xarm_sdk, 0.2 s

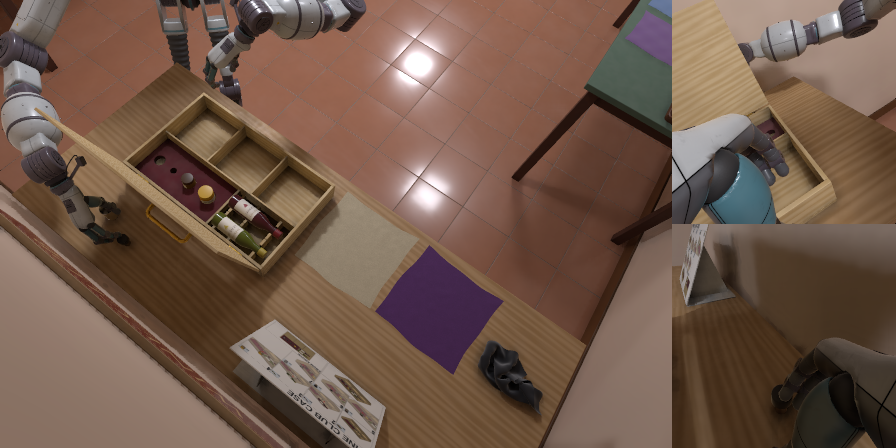R 910 -271 885, -3 49 -87, 100 -6 -7, 58, tips 21 19 153, 29 98 154, 6 97 155. L 472 119 1021, -14 -10 -98, -57 82 0, 59, tips 21 -18 153, 30 -98 154, 5 -98 155. Base. Camera 1560 218 2197, -38 14 -91, 18 98 8
right.set_servo_cartesian([909.8, -270.5, 884.9, -175.3, -29.2, 84.0])
right.set_gripper_position(415)
right.move_thumb(21.2, 19.0, 153.3)
right.move_index(29.4, 97.8, 154.3)
right.move_middle(5.6, 97.2, 154.5)
left.set_servo_cartesian([472.0, 119.1, 1020.7, -179.9, -10.1, -145.5])
left.set_gripper_position(422)
left.move_thumb(21.2, -18.4, 152.8)
left.move_index(29.7, -98.2, 154.5)
left.move_middle(5.3, -97.7, 154.7)
base.move(0.0, 0.0, 0.0)

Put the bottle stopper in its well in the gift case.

right.set_servo_cartesian([911.1, -271.6, 890.4, -175.1, -29.2, 83.9])
right.set_gripper_position(448)
right.move_thumb(21.2, 17.0, 153.3)
right.move_index(29.7, 100.8, 155.2)
right.move_middle(5.6, 99.1, 154.5)
left.set_servo_cartesian([472.2, 119.1, 1020.8, -179.9, -10.1, -145.5])
left.set_gripper_position(423)
left.move_thumb(21.3, -18.6, 152.8)
left.move_index(29.7, -97.5, 154.5)
left.move_middle(5.4, -97.0, 154.6)
base.move(0.1, -0.1, 0.0)
